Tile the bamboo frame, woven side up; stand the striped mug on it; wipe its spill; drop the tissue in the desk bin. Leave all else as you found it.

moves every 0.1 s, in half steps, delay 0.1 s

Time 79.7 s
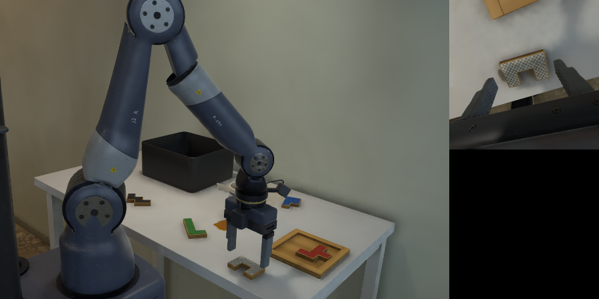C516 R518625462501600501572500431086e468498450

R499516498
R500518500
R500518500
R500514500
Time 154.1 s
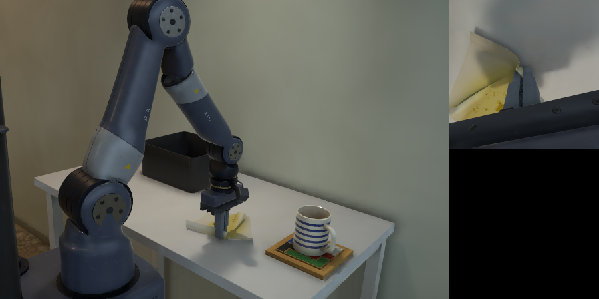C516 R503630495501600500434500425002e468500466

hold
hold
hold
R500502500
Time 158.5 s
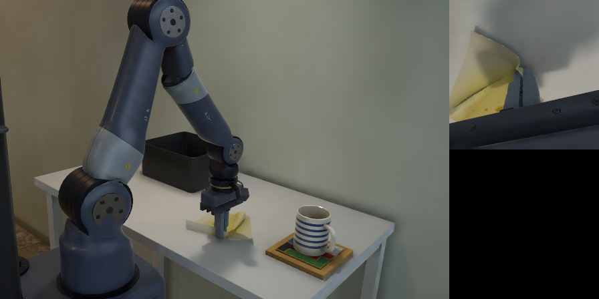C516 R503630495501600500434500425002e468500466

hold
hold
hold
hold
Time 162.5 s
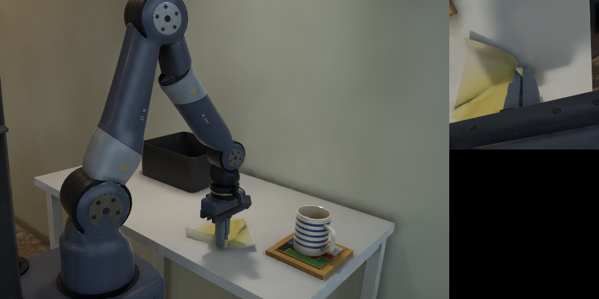C516 R504630485501600500434500425002e467499461

R501498491
R500500489
R500500489
R501500491
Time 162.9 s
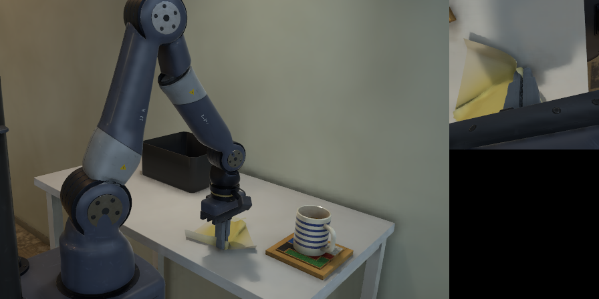C516 R504630483501600500434500425002e467499460

R501500491
R500500489
R500498489
R501498491
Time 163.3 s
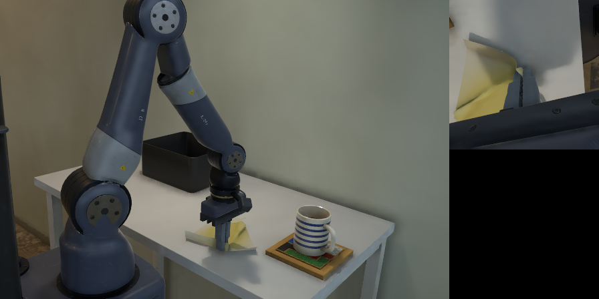C516 R504630481501600500434500425002e467499459

R501498493
hold
hold
hold
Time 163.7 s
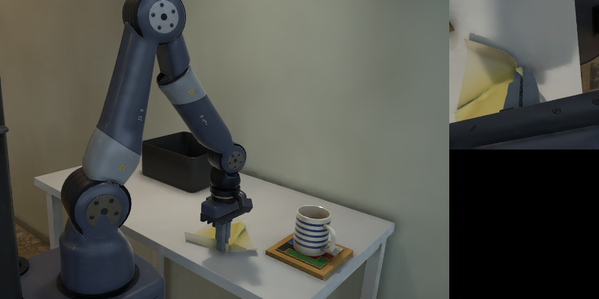C516 R504630480501600500434500425002e467498458

hold
hold
hold
hold
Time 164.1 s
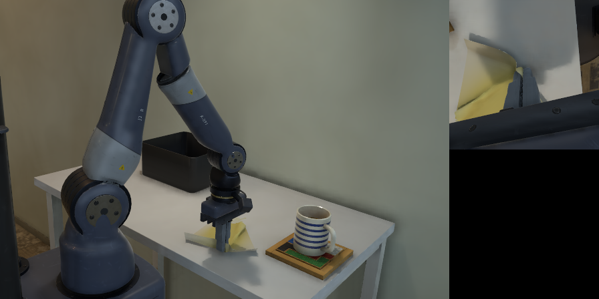C516 R504630480501600500434500425002e467498458

hold
hold
hold
hold
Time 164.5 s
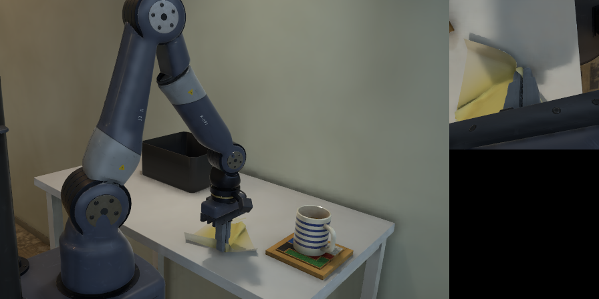C516 R504630480501600500434500425002e467498458

hold
hold
hold
hold
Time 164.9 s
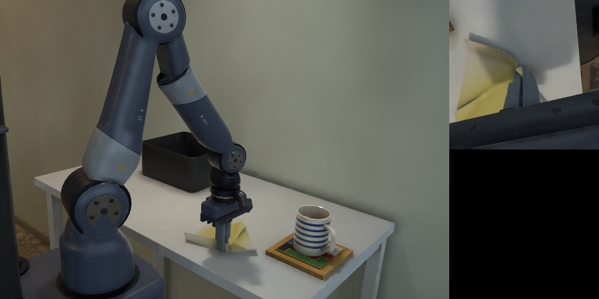C516 R504630480501600500434500425002e467498458

hold
hold
hold
hold
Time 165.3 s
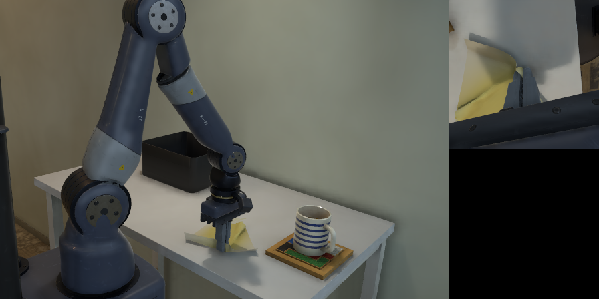C516 R504630480501600500434500425002e467498458

hold
hold
hold
hold
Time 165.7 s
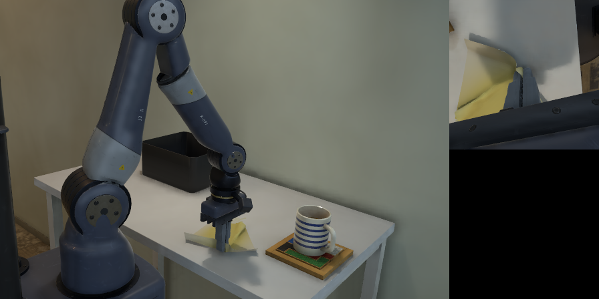C516 R504630480501600500434500425002e467498458

hold
hold
hold
hold
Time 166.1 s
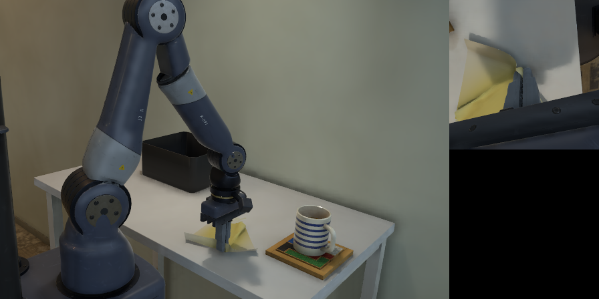C516 R504630480501600500434500425002e467498458

hold
hold
hold
hold
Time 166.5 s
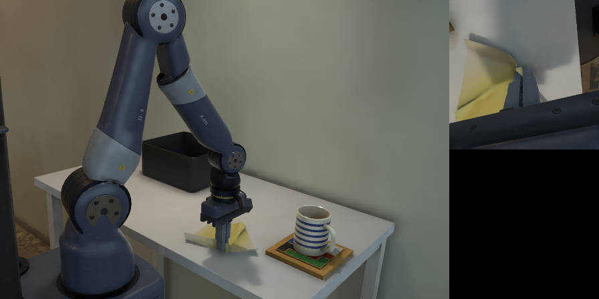C516 R504630480501600500434500425002e467498458

hold
hold
hold
hold
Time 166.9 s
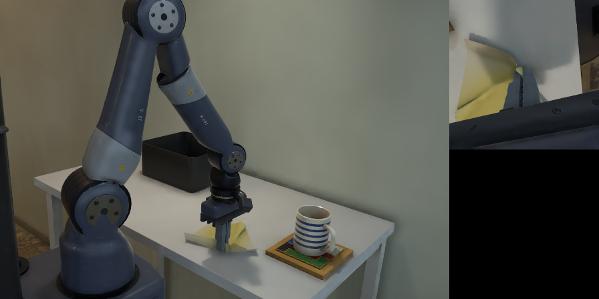C516 R504630480501600500434500425002e467498458

hold
hold
hold
hold
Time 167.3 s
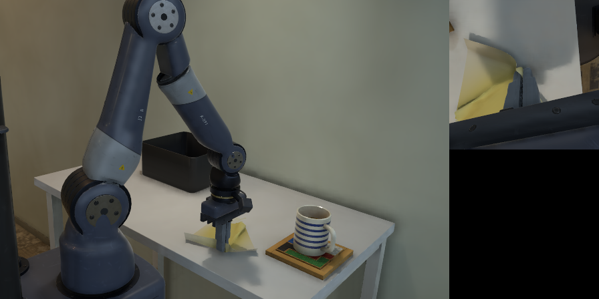C516 R504630480501600500434500425002e467498458

hold
hold
hold
hold
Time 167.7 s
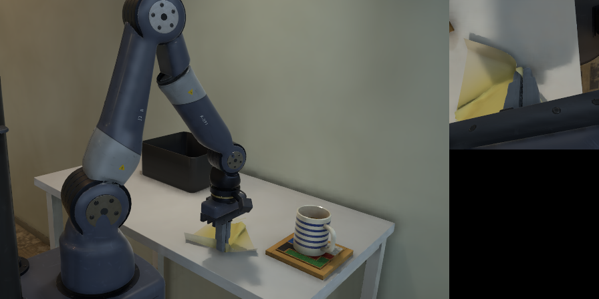C516 R504630480501600500434500425002e467498458

hold
hold
hold
hold
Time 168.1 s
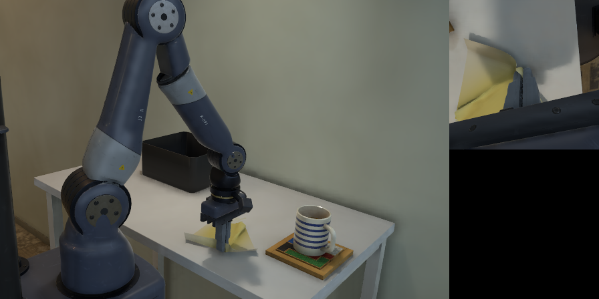C516 R504630480501600500434500425002e467498458

hold
hold
hold
hold
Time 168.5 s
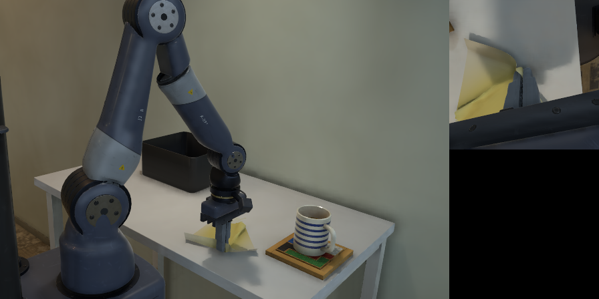C516 R504630480501600500434500425002e467498458

hold
hold
hold
hold
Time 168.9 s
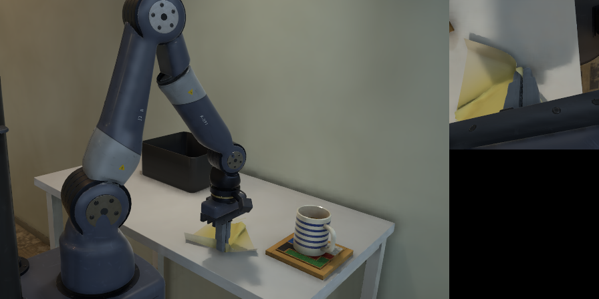C516 R504630480501600500434500425002e467498458

hold
hold
hold
hold
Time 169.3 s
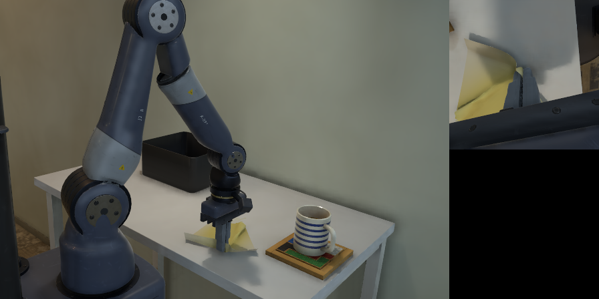C516 R504630480501600500434500425002e467498458

hold
hold
hold
hold
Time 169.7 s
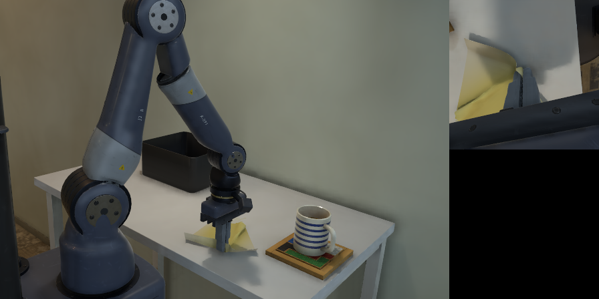C516 R504630480501600500434500425002e467498458

hold
hold
hold
hold
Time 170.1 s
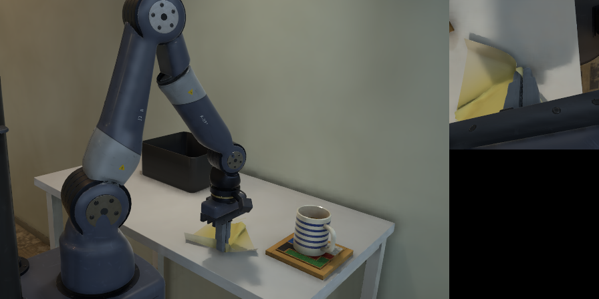C516 R504630480501600500434500425002e467498458

hold
hold
hold
hold
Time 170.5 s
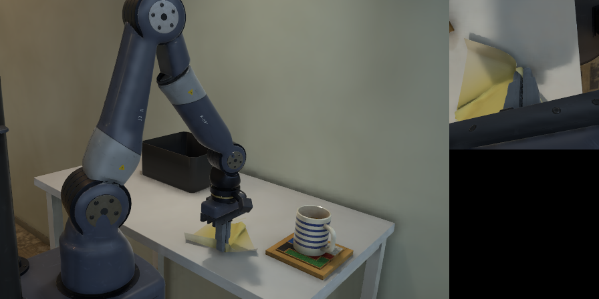C516 R504630480501600500434500425002e467498458

hold
hold
hold
hold
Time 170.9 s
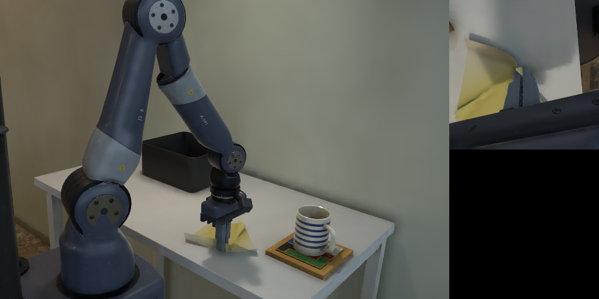C516 R504630480501600500434500425002e467498458

hold
hold
hold
hold
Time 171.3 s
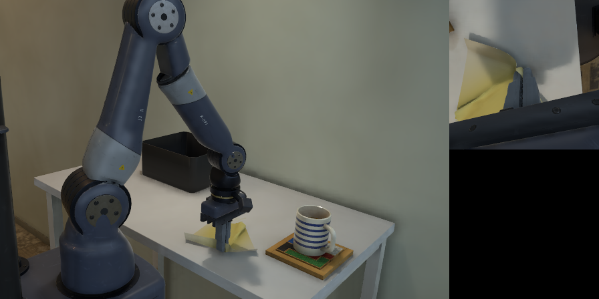C516 R504630480501600500434500425002e467498458

hold
hold
hold
hold
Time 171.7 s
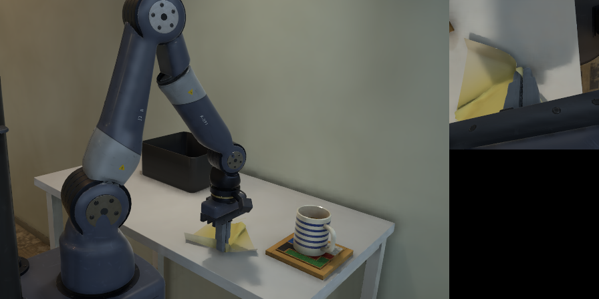C516 R504630480501600500434500425002e467498458

R498500496
R496500495
R495498493
R492498492
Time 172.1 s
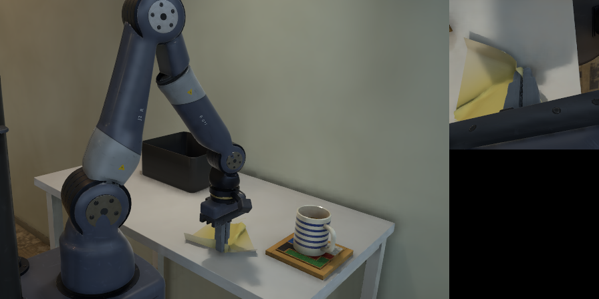C516 R504630479501600500434500425002e466498458

R492498492
R492498492
R492498492
R493498494
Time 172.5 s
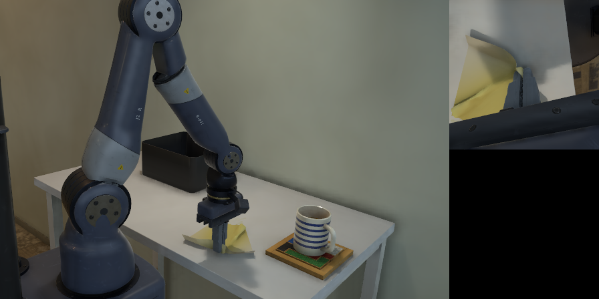C516 R502629478501600500434500425002e465498457

R495496493
R495496493
R493494494
R493494494
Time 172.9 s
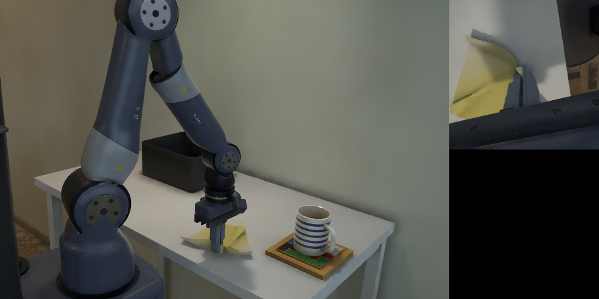C516 R501629476501600500434500425002e464497456

R493494494
R493494494
R494492496
R495492498
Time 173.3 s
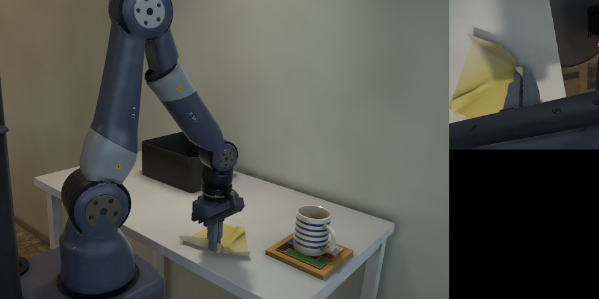C516 R499627476501600500434500425002e461496455

R495492498
R497490497
R497490499
R497490499
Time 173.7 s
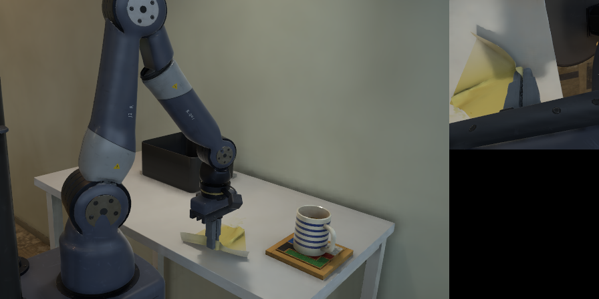C516 R498625475501600500434500425002e459496453

R496490500
R496490500
R496490500
R497492499
